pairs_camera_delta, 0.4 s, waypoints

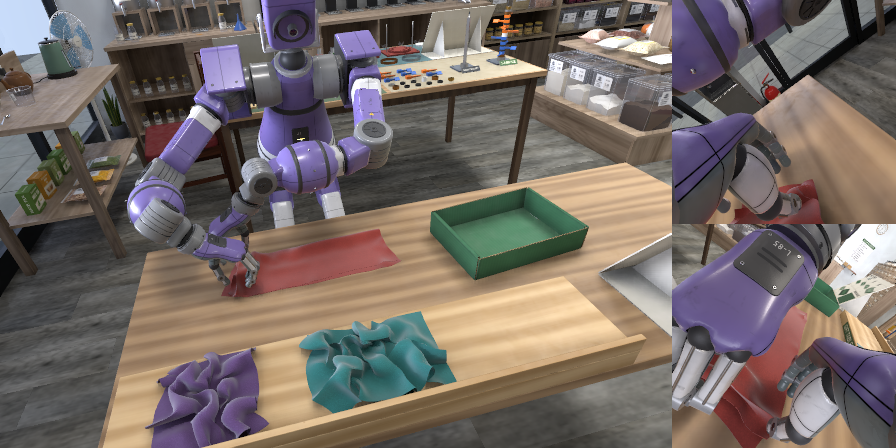R -225 123 931, 10 82 57, 97 -21 12, 34, tips 15 23 124, 21 71 125, 4 71 125, -13 71 122. L -254 70 1012, 10 82 57, 97 -21 12, 34, tips 15 -22 124, 21 -71 125, 4 -72 125, -13 -72 122. Base. Camera 658, -7 -82 -57

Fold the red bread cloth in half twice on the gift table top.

R: position x=+0 y=+0 z=+0 rotation rx=+0.6 ry=+0.9 rz=-1.4 grip=+1 thumb thumb_x=+0 thumb_y=+0 thumb_z=+0 index index_x=+0 index_y=+0 index_z=+0 middle middle_x=+0 middle_y=+0 middle_z=+0 ring ring_x=+0 ring_y=+0 ring_z=+0 | L: position x=+3 y=-1 z=+1 rotation rx=+0.5 ry=+0.9 rz=-1.5 grip=+1 thumb thumb_x=+0 thumb_y=+0 thumb_z=+0 index index_x=+0 index_y=+0 index_z=+0 middle middle_x=+0 middle_y=+0 middle_z=+0 ring ring_x=+0 ring_y=+0 ring_z=+0
